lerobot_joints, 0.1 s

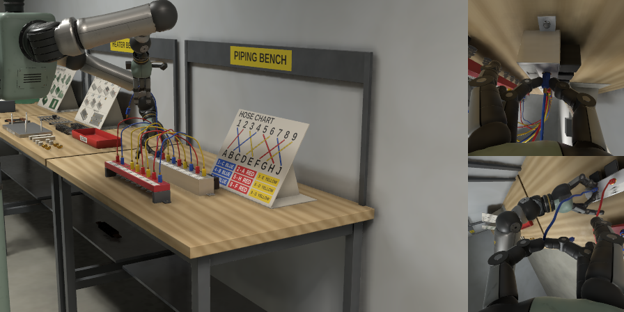R joints 107 37 -102 118 -43 -6 -67, 541 31 344, 34 58 -74, -38 -63 -68, 0, tips 0 -11 129, 23 77 145, 0 4 130, -23 78 145. L joints 76 20 -105 58 -47 36 -57, 594 17 80, -17 -63 -76, 97 -24 -3, 6, tips 0 12 143, 23 -79 145, 0 -11 145, -23 -78 145. Torso joints 874. Base. Camera -721 -2182 608, 60 77 -21, 79 -61 0
{"right_j1.pos": 107.0, "right_j2.pos": 36.7, "right_j3.pos": -102.4, "right_j4.pos": 118.0, "right_j5.pos": -42.5, "right_j6.pos": -5.8, "right_j7.pos": -66.8, "right_grip.pos": 0, "right_thumb_x.pos": 0.0, "right_thumb_y.pos": -11.3, "right_thumb_z.pos": 128.6, "right_index_x.pos": 23.0, "right_index_y.pos": 77.4, "right_index_z.pos": 145.1, "right_middle_x.pos": 0.0, "right_middle_y.pos": 4.4, "right_middle_z.pos": 130.5, "right_ring_x.pos": -23.0, "right_ring_y.pos": 77.7, "right_ring_z.pos": 144.9, "left_j1.pos": 76.5, "left_j2.pos": 19.6, "left_j3.pos": -105.0, "left_j4.pos": 57.9, "left_j5.pos": -47.3, "left_j6.pos": 35.7, "left_j7.pos": -57.0, "left_grip.pos": 5, "left_thumb_x.pos": 0.0, "left_thumb_y.pos": 12.5, "left_thumb_z.pos": 142.7, "left_index_x.pos": 23.0, "left_index_y.pos": -78.7, "left_index_z.pos": 145.0, "left_middle_x.pos": 0.0, "left_middle_y.pos": -11.1, "left_middle_z.pos": 144.9, "left_ring_x.pos": -23.0, "left_ring_y.pos": -77.8, "left_ring_z.pos": 144.9, "t1.pos": 874.2, "forward.pos": 0.0, "left.pos": 0.0, "turn_left.pos": 0.0}

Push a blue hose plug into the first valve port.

{"right_j1.pos": 107.1, "right_j2.pos": 36.7, "right_j3.pos": -102.3, "right_j4.pos": 117.9, "right_j5.pos": -42.7, "right_j6.pos": -5.6, "right_j7.pos": -66.7, "right_grip.pos": 0, "right_thumb_x.pos": 0.0, "right_thumb_y.pos": -8.2, "right_thumb_z.pos": 126.4, "right_index_x.pos": 23.0, "right_index_y.pos": 78.0, "right_index_z.pos": 145.3, "right_middle_x.pos": 0.0, "right_middle_y.pos": -1.8, "right_middle_z.pos": 126.6, "right_ring_x.pos": -23.0, "right_ring_y.pos": 77.3, "right_ring_z.pos": 145.1, "left_j1.pos": 76.5, "left_j2.pos": 19.5, "left_j3.pos": -105.1, "left_j4.pos": 58.0, "left_j5.pos": -47.7, "left_j6.pos": 35.3, "left_j7.pos": -56.7, "left_grip.pos": 0, "left_thumb_x.pos": 0.0, "left_thumb_y.pos": -6.5, "left_thumb_z.pos": 133.8, "left_index_x.pos": 23.0, "left_index_y.pos": -77.7, "left_index_z.pos": 145.0, "left_middle_x.pos": 0.0, "left_middle_y.pos": 18.9, "left_middle_z.pos": 127.9, "left_ring_x.pos": -23.0, "left_ring_y.pos": -78.5, "left_ring_z.pos": 145.1, "t1.pos": 873.4, "forward.pos": -0.1, "left.pos": 0.2, "turn_left.pos": 0.0}
